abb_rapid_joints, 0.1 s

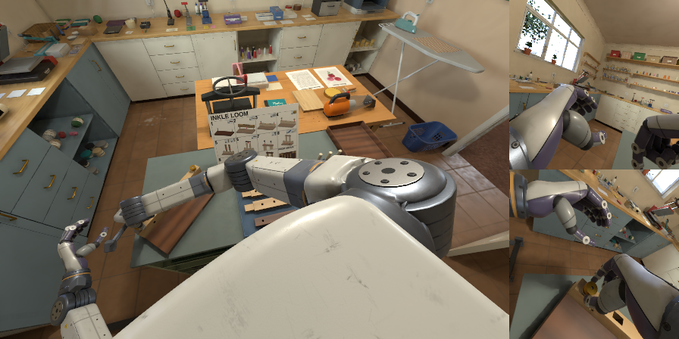R joints 53 -3 -86 68 25 -52 51, 527 188 956, 1 5 -100, 82 57 3, 14, tips 15 27 125, 15 67 125, 7 45 69, -10 42 62, -22 41 55. L joints -1 10 15 78 -56 35 116, 581 290 1007, 68 -67 -31, -70 -46 -55, 46, tips 15 -16 124, 20 -77 125, 4 -77 125, -13 -78 121, -28 -80 109. Torso joints 911. Base. Camera 107 -43 1611, 45 -34 -83, -61 -79 0
T_ROB_R: MoveAbsJ [52.7,-2.9,-86.5,68.2,25.4,-51.6,50.6], vmax, fine, tool0;
T_ROB_R: g_MoveTo 14.4;
T_ROB_R: Set_thumb [14.9,26.8,125.1];
T_ROB_R: Set_index [15.3,67.2,125.5];
T_ROB_R: Set_middle [6.6,45.3,69.1];
T_ROB_R: Set_ring [-9.7,42.1,61.7];
T_ROB_R: Set_little [-21.8,40.5,55.3];
T_ROB_L: MoveAbsJ [-1.1,9.6,15.3,77.8,-56.4,35.5,115.6], vmax, fine, tool0;
T_ROB_L: g_MoveTo 46.1;
T_ROB_L: Set_thumb [15.0,-16.2,124.3];
T_ROB_L: Set_index [20.5,-77.1,125.5];
T_ROB_L: Set_middle [3.8,-77.4,125.0];
T_ROB_L: Set_ring [-12.7,-77.7,121.2];
T_ROB_L: Set_little [-27.5,-80.2,108.8];
Set_torso [910.8];
Set_base [0.0,0.0,0.0];

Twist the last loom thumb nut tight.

T_ROB_R: MoveAbsJ [52.7,-2.9,-86.5,68.1,25.4,-51.6,50.6], vmax, fine, tool0;
T_ROB_R: g_MoveTo 15.9;
T_ROB_R: Set_thumb [5.8,26.9,124.6];
T_ROB_R: Set_index [23.3,67.2,125.0];
T_ROB_R: Set_middle [6.6,45.2,68.8];
T_ROB_R: Set_ring [-9.7,42.1,61.5];
T_ROB_R: Set_little [-21.4,40.6,54.5];
T_ROB_L: g_MoveTo 46.3;
T_ROB_L: Set_thumb [14.9,-16.3,124.3];
T_ROB_L: Set_middle [3.8,-77.7,125.2];
T_ROB_L: Set_ring [-12.8,-77.4,121.2];
T_ROB_L: Set_little [-27.8,-79.9,109.6];
Set_base [0.1,0.1,0.0];
